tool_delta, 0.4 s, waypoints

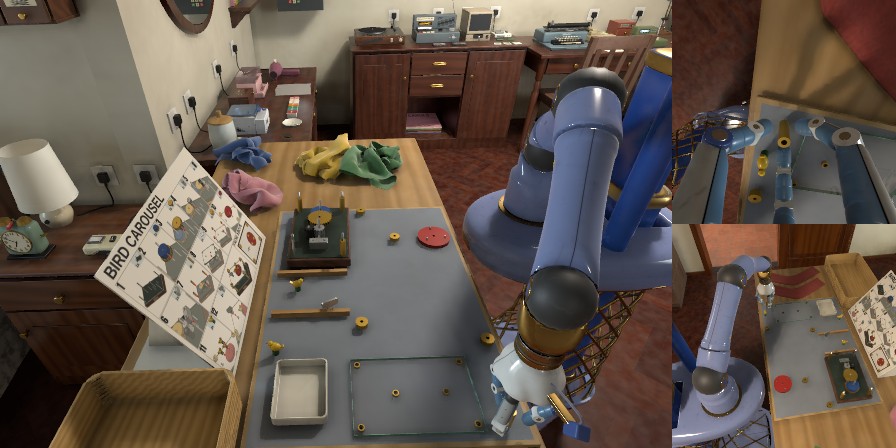R 252 604 334, 0 100 0, -96 0 28, 30, tips 0 -23 147, 20 12 147, -20 11 146. Base. Camera 648, -2 58 81, 100 3 0

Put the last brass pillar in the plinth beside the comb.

R501500499500500500490t500506500i495497500m504498500 B500500500
